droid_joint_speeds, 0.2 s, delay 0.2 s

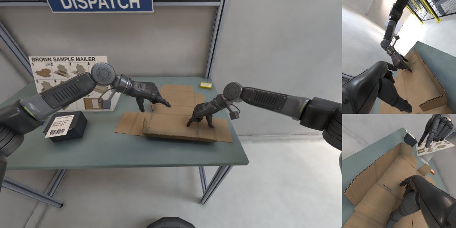R joints 90 42 -102 81 125 -51 -62, 517 -143 12, 2 4 -100, 9 99 5, 74, tips 15 -17 119, 15 100 125, 6 43 75, -10 40 66, -21 38 60. L joints 82 41 -75 91 114 -54 -56, 510 56 136, 22 -27 -94, 6 96 -27, 72, tips 15 12 123, 15 -105 124, 6 -44 75, -10 -40 66, -22 -39 60. Torso joints 293. Base. Head -1 42. Camera 93 -2 507, 71 -1 -70, -1 -100 0

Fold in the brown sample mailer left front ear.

[0.00, 0.00, 0.00, 0.00, 0.00, 0.00, 0.00, 0.39, 0.000, 0.000, 0.000, 0.000, 0.000, 0.000, 0.000, 0.000, 0.000, 0.000, 0.000, 0.000, 0.000, 0.000, 0.000, 0.06, 0.21, -0.13, 0.35, -0.53, 0.10, 0.01, 0.25, 0.000, 0.000, 0.000, 0.000, 0.000, 0.000, 0.000, 0.000, 0.000, 0.000, 0.000, 0.000, 0.000, 0.000, 0.000, 0.000, 0.000, 0.000, 0.00, 0.00, 0.00]
